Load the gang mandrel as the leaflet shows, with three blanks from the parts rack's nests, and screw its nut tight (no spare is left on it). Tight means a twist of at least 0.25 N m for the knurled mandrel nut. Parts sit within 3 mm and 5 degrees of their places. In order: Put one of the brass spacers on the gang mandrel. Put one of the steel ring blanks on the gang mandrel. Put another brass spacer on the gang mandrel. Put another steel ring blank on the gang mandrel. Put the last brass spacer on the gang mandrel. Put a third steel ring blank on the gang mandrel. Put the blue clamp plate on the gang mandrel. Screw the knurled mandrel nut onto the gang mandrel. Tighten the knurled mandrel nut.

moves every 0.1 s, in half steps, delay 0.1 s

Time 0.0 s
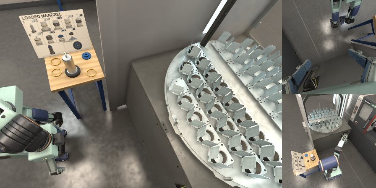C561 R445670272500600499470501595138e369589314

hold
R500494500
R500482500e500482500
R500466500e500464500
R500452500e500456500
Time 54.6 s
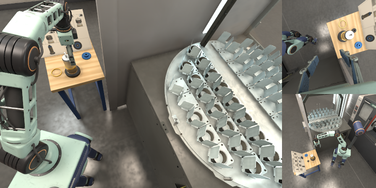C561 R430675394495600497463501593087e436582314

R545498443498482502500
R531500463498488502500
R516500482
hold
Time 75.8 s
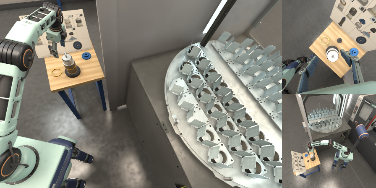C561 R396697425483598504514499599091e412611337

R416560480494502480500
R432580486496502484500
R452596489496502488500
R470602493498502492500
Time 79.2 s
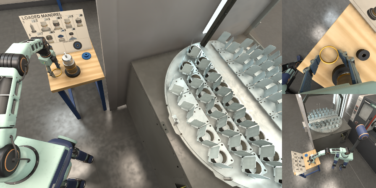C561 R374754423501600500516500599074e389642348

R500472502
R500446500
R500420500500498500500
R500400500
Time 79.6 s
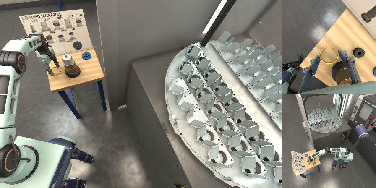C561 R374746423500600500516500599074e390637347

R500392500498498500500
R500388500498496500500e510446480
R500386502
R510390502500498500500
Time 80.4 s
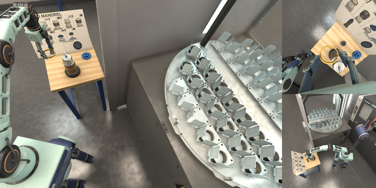C561 R381701424501600500513500599074e393615339

R600480514
R586496512500500500500
R558502511
R532502507
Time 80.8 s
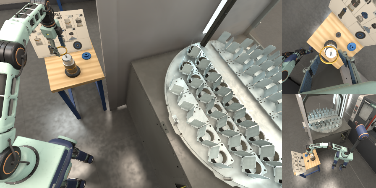C561 R400697427500600500512500599074e402616340

R514500502
R506500500
hold
hold
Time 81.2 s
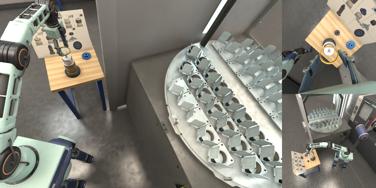C561 R403697428500600500512500599074e404618341

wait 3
R498518500
R498538500
R498556500e508514504
R498560500
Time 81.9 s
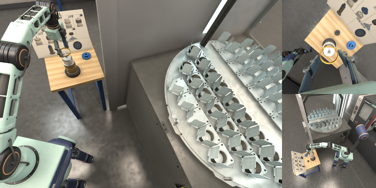C561 R403701428501600500512500599074e404619341

R500552498
R500538500
R502528500
R500526500
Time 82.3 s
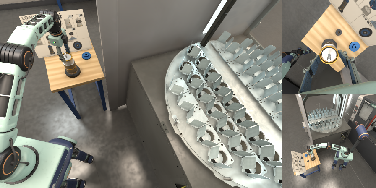C561 R403712428501600500512500599074e405622343

R500532498
R500538500
R500534500
R500524500
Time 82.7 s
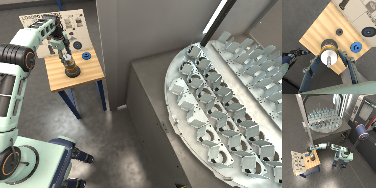C561 R403720428500600500512500599074e405625344

R500512500
hold
hold
R500502500500500500516
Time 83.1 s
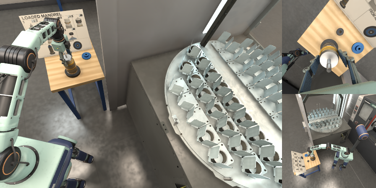C561 R403723428500600500512500599074e405626345

hold
hold
hold
hold
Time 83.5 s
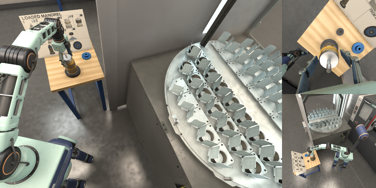C561 R403723428500600500512500599090e405627345

hold
R500480500
R500458500
R502430500
R504410498500498500497
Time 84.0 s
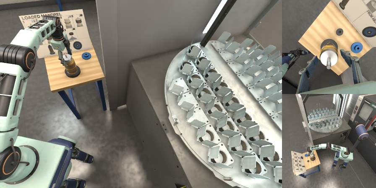C561 R403718428500600500512500599090e405624344

R510396490500496500500
R520394478500492502500
R535404461498486502500e529436461
R545416449498480504500
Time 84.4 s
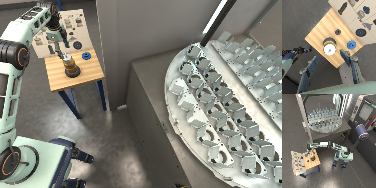C561 R405697425500600500509500600087e406614339

R555432437498476504500
R562444429498474504500
R568456425498472504500
R570462422498470506500
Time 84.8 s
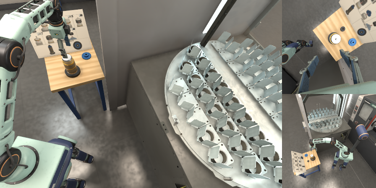C561 R417682412498600500492500600087e414598326

R572472420496470506500
R572480420496470506500
R570488424496470504500
R566494427498472504500e529478453
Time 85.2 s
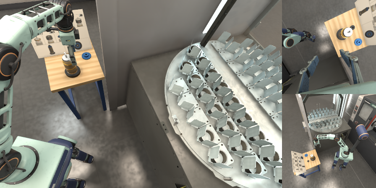C561 R433675395494600498469501595087e421587313

R549498445498480504500e525486465
R535500463498486502500
R514502482
hold
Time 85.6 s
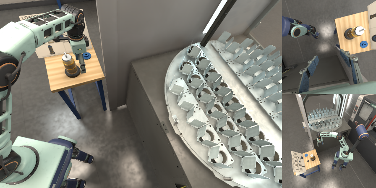C561 R444675382492600496454500589087e426583304

hold
hold
B498500499
B492500496
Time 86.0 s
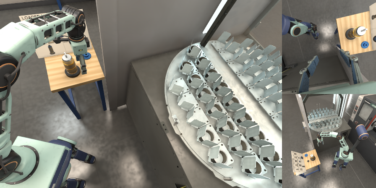C561 R444675382493600495454501589087e426583304

B483501491
B473501487
B464502482
B457502478
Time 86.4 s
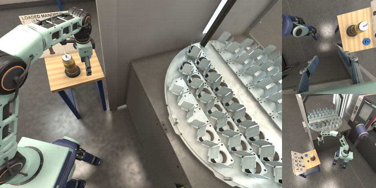C561 R453675379493600495456501590087e433583302

B451502475
B444503472
B440504469
B435504467
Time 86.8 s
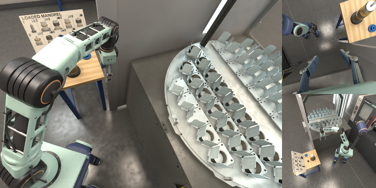C561 R483675371493600496463501593087e457583295

B433504466
B431504465
B431504465
B432504466
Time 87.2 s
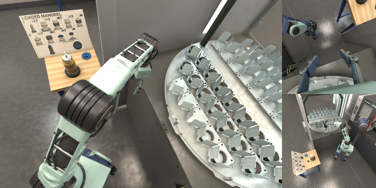C561 R522675355492600497473501596087e489583282

B434504466
B436504467
B440503470
B447503473
